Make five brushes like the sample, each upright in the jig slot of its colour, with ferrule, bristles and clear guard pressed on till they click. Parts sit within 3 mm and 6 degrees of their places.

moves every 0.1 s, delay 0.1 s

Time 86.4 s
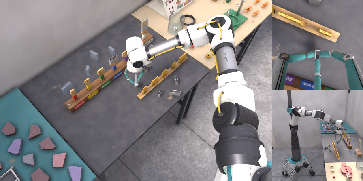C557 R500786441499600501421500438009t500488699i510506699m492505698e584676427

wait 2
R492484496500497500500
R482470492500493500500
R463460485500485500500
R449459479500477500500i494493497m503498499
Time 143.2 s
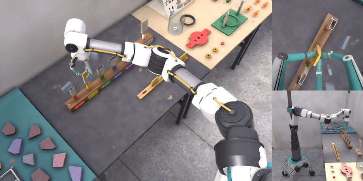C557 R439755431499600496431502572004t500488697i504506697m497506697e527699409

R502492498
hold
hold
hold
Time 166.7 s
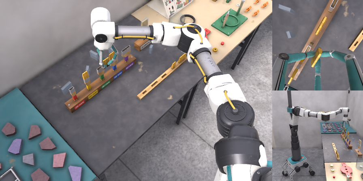C557 R461746444497600501571503430012t500487699i510507698m491506699e554684423

R490503502501500501500e487502496
Re496503498
Ri499495499
R501499498501500501500
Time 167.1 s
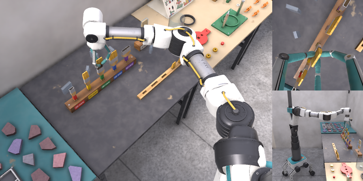C557 R454748446497600502571504430012t500487699i510507698m491506699e548685421

hold
hold
hold
R500499498500500498500
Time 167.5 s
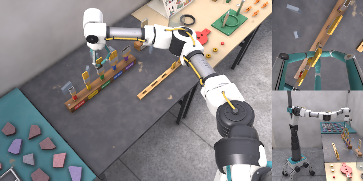C557 R454748445496600503571505430012t500486699i511506698m491506699e548685421

R499500497499500497500
R499502497t500507498i495497498m505496498
R500504498500500498500
R501505498
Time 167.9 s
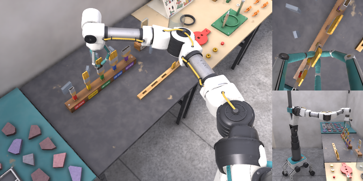C557 R454749445498600502571503430012t500487699i510507698m491506699e546686421

R501506498
R501506498
R501505498i497495499
hold
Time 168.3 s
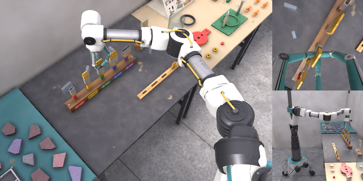C557 R454751445499600502571502430011t500487699i509507698m491507699e545686420

hold
hold
R500502499499500499500t500510497i493493497m508492496
R500504500t500521492i478486490m522485489
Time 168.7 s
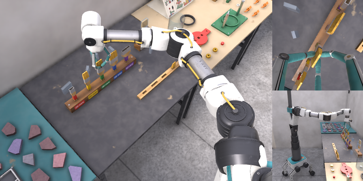C557 R454752445499600503571502430011t500487699i509507698m491507699e545687420

R500508500498500499500t500533484i464478479m537477478
R501512499t500538481i463475476m538474475
R501515499i465474476m536473476
R501517498t500535484i466472477m535471476
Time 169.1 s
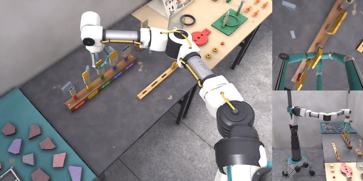C557 R454753445500600501571501430005t500490697i504508697m496508697e544687420

R501517499t500534484
R500514499i466471477
Ri464474476m537473476
R501511499
